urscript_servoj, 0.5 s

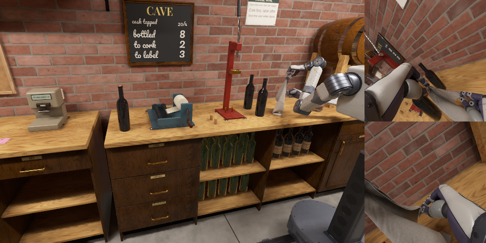R joints 46 20 -70 105 -25 -60 146, 613 65 1063, 59 76 -27, 81 -57 15, 0, tips 15 42 126, 16 54 126, 7 45 63, -10 41 57, -21 41 52. L joints 46 -12 -30 114 -48 -115 26, 559 104 1204, 39 25 -89, -75 -47 -46, 0, tips 14 -38 125, 17 -51 126, 6 -45 63, -10 -43 56, -22 -42 51. Torso joints 759. Base. Camera -735 1271 1480, 89 -23 -39, -24 -97 1
servoj([0.7949, 0.3570, -1.2133, 1.8392, -0.4289, -1.0538, 2.5486]) # right
rq_move(255) # right
set_thumb([0.015, 0.042, 0.126]) # right
set_index([0.016, 0.054, 0.126]) # right
set_middle([0.007, 0.045, 0.063]) # right
set_ring([-0.010, 0.041, 0.057]) # right
set_little([-0.021, 0.041, 0.052]) # right
servoj([0.8042, -0.2165, -0.5254, 1.9932, -0.8368, -2.0079, 0.4567]) # left
rq_move(255) # left
set_thumb([0.014, -0.038, 0.125]) # left
set_index([0.017, -0.051, 0.126]) # left
set_middle([0.006, -0.045, 0.063]) # left
set_ring([-0.010, -0.043, 0.056]) # left
set_little([-0.022, -0.042, 0.051]) # left
set_torso([0.759])
set_base([0.000, 0.000, 0.0000])

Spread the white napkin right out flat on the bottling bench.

servoj([0.7429, 0.5853, -1.1718, 2.0039, -0.2352, -0.7867, 2.5605]) # right
rq_move(254) # right
set_thumb([0.017, 0.058, 0.120]) # right
set_index([0.019, 0.037, 0.120]) # right
set_ring([-0.010, 0.043, 0.056]) # right
set_little([-0.021, 0.042, 0.051]) # right
servoj([0.6320, -0.1587, -0.4529, 2.2651, -0.6352, -2.0224, 0.3043]) # left
set_thumb([0.016, -0.053, 0.121]) # left
set_index([0.019, -0.040, 0.122]) # left
set_middle([0.006, -0.044, 0.063]) # left
